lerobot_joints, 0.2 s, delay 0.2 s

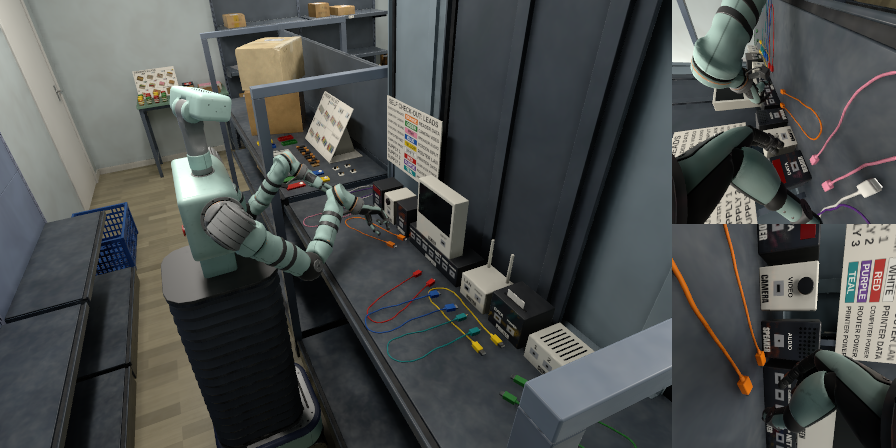R joints 40 1 -30 88 7 -114 45, 547 -101 71, 20 -64 -74, 98 20 10, 17, tips 13 19 105, 13 60 106, 5 37 63. L joints 16 15 -2 133 59 -107 -22, 448 197 119, 64 28 -72, -40 92 -1, 81, tips 13 10 103, 18 -89 104, 3 -90 105. Torso joints 387. Base. Camera -26 -1199 882, 29 80 -53, 92 -38 -7
{"right_j1.pos": 40.3, "right_j2.pos": 1.2, "right_j3.pos": -30.0, "right_j4.pos": 88.3, "right_j5.pos": 7.1, "right_j6.pos": -114.1, "right_j7.pos": 45.2, "right_grip.pos": 21, "right_thumb_x.pos": 12.7, "right_thumb_y.pos": 18.7, "right_thumb_z.pos": 104.6, "right_index_x.pos": 13.0, "right_index_y.pos": 59.9, "right_index_z.pos": 105.5, "right_middle_x.pos": 5.2, "right_middle_y.pos": 36.5, "right_middle_z.pos": 62.5, "left_j1.pos": 15.9, "left_j2.pos": 14.9, "left_j3.pos": -2.5, "left_j4.pos": 132.9, "left_j5.pos": 59.5, "left_j6.pos": -107.4, "left_j7.pos": -22.4, "left_grip.pos": 100, "left_thumb_x.pos": 12.7, "left_thumb_y.pos": 10.3, "left_thumb_z.pos": 103.3, "left_index_x.pos": 17.8, "left_index_y.pos": -89.1, "left_index_z.pos": 104.3, "left_middle_x.pos": 3.5, "left_middle_y.pos": -89.5, "left_middle_z.pos": 105.2, "t1.pos": 386.7, "forward.pos": 0.0, "left.pos": 0.0, "turn_left.pos": 0.0}

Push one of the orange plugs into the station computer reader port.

{"right_j1.pos": 40.6, "right_j2.pos": 3.2, "right_j3.pos": -30.3, "right_j4.pos": 87.0, "right_j5.pos": 9.9, "right_j6.pos": -110.6, "right_j7.pos": 42.2, "right_grip.pos": 21, "right_thumb_x.pos": 12.7, "right_thumb_y.pos": 18.7, "right_thumb_z.pos": 104.6, "right_index_x.pos": 12.6, "right_index_y.pos": 59.7, "right_index_z.pos": 105.7, "right_middle_x.pos": 5.2, "right_middle_y.pos": 36.6, "right_middle_z.pos": 62.8, "left_j1.pos": 15.9, "left_j2.pos": 14.9, "left_j3.pos": -2.5, "left_j4.pos": 132.8, "left_j5.pos": 59.4, "left_j6.pos": -107.3, "left_j7.pos": -22.5, "left_grip.pos": 100, "left_thumb_x.pos": 12.7, "left_thumb_y.pos": 10.3, "left_thumb_z.pos": 103.3, "left_index_x.pos": 17.8, "left_index_y.pos": -89.0, "left_index_z.pos": 104.3, "left_middle_x.pos": 3.5, "left_middle_y.pos": -89.5, "left_middle_z.pos": 105.3, "t1.pos": 386.7, "forward.pos": 0.1, "left.pos": -0.2, "turn_left.pos": 0.0}
